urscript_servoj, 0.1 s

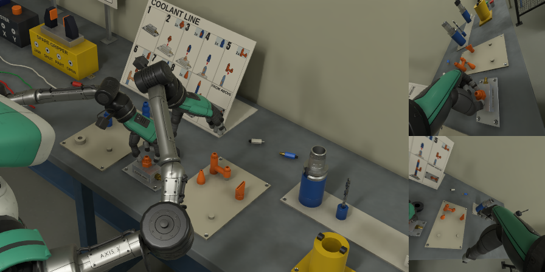R joints 115 19 -67 87 -114 102 -119, 558 -6 277, 0 0 -100, 100 0 0, 96, tips 15 -12 123, 21 106 124, 4 106 125, -13 107 122, -28 104 102. L joints 70 62 -51 110 80 -67 -1, 535 194 57, 0 0 -100, -73 68 0, 12, tips 15 -27 124, 15 -66 125, 7 -43 70, -10 -40 64, -22 -40 57. Torso joints 181. Camera -70 -1083 1249, 41 67 -62, 86 -50 3
servoj([2.0045, 0.3313, -1.1724, 1.5204, -1.9874, 1.7854, -2.0781]) # right
rq_move(0) # right
set_thumb([0.015, -0.012, 0.123]) # right
set_index([0.021, 0.106, 0.124]) # right
set_middle([0.004, 0.106, 0.125]) # right
set_ring([-0.013, 0.107, 0.122]) # right
set_little([-0.028, 0.104, 0.102]) # right
servoj([1.2205, 1.0839, -0.8876, 1.9276, 1.4038, -1.1735, -0.0143]) # left
rq_move(222) # left
set_thumb([0.015, -0.027, 0.124]) # left
set_index([0.015, -0.066, 0.125]) # left
set_middle([0.007, -0.043, 0.070]) # left
set_ring([-0.010, -0.040, 0.064]) # left
set_little([-0.022, -0.040, 0.057]) # left
set_torso([0.181])

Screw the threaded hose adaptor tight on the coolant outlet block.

rq_move(255) # left
set_thumb([0.013, -0.038, 0.122]) # left
set_index([0.018, -0.055, 0.123]) # left
set_ring([-0.010, -0.040, 0.063]) # left
